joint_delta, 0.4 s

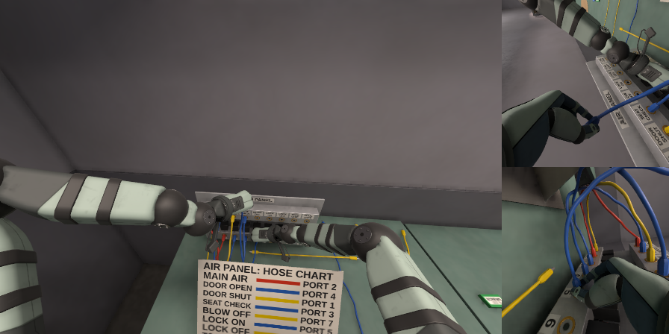R joints 90 8 34 70 -16 -9 -111, 569 30 896, 43 16 -89, -9 99 13, 0, tips 18 31 104, 14 50 105, 5 38 53, -9 37 47. L joints 140 35 47 132 24 34 -91, 511 81 1195, 75 17 -63, -33 93 -14, 3, tips 13 -27 104, 13 -49 105, 6 -38 53, -8 -36 47. Torso joints 847. Base. Camera 138 11 1598, 81 9 -57, 11 -99 0

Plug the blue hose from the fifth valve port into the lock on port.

R494498501481502497502499t500530483i505469482m500500500r500500500 L497499500496498498497497t501489497i502510497r500500500 B500500500
